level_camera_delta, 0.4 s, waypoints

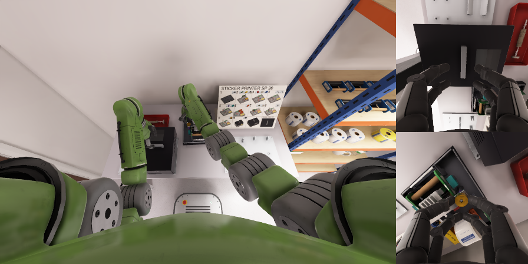R -50 714 485, 0 100 0, -85 0 52, 20, tips 18 -18 146, 18 17 146, -18 7 146, -18 -5 146. L -251 625 309, 0 100 0, 0 0 100, 46, tips 18 31 147, 18 -31 147, -18 -31 146, -18 31 147. Base. Head 0 60. Camera 827, 0 87 50, 100 0 0

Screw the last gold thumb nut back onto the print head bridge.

R501500499500512500499t500500500i500501500m500500500r500500500 L500500500500500500501t500499500i500500499m500500500r500500500 B500500500
